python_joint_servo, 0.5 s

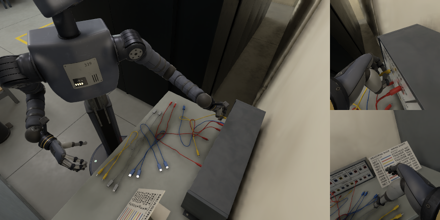R joints -43 7 9 138 74 -43 -2, 313 -115 243, 22 86 -46, 97 -14 20, 96, tips 15 -12 123, 21 106 124, 4 106 125, -13 107 122, -28 104 102. L joints -13 40 18 104 -2 -90 118, 381 619 168, 42 21 -88, 45 -89 0, 0, tips 17 -36 107, 18 -57 108, 6 -45 62, -10 -43 56, -22 -42 51. Torso joints 882. Base. Camera 777 25 979, -56 30 -77, 44 90 3
right.servo_j([-0.748, 0.131, 0.149, 2.401, 1.286, -0.753, -0.040])
right.gripper.move(0.096)
right.move_thumb(0.015, -0.012, 0.123)
right.move_index(0.021, 0.106, 0.124)
right.move_middle(0.004, 0.106, 0.125)
right.move_ring(-0.013, 0.107, 0.122)
right.move_little(-0.028, 0.104, 0.102)
left.servo_j([-0.230, 0.698, 0.319, 1.822, -0.031, -1.579, 2.063])
left.gripper.move(0.000)
left.move_thumb(0.017, -0.036, 0.107)
left.move_index(0.018, -0.057, 0.108)
left.move_middle(0.006, -0.045, 0.062)
left.move_ring(-0.010, -0.043, 0.056)
left.move_little(-0.022, -0.042, 0.051)
torso.move(0.882)
base.move(0.000, 0.000, 0.000)

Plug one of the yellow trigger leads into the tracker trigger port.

right.servo_j([-0.734, 0.132, 0.148, 2.393, 1.278, -0.758, -0.027])
left.servo_j([-0.151, 0.707, 0.272, 1.768, -0.040, -1.576, 2.054])
left.move_thumb(0.020, -0.060, 0.089)
left.move_index(0.023, -0.035, 0.090)
